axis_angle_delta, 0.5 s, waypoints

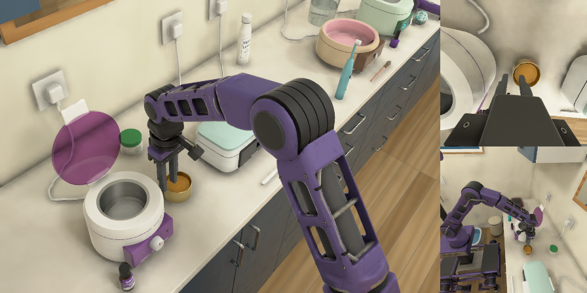R 559 -94 908, 0 0 -100, 2 -100 0, 24. Camera 61 373 1719, 42 -56 -71, -76 -64 6

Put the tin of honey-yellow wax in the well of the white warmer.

position: 0.0 0.1 -2.5; rotation: -0.06 -0.97 -0.25 0.1
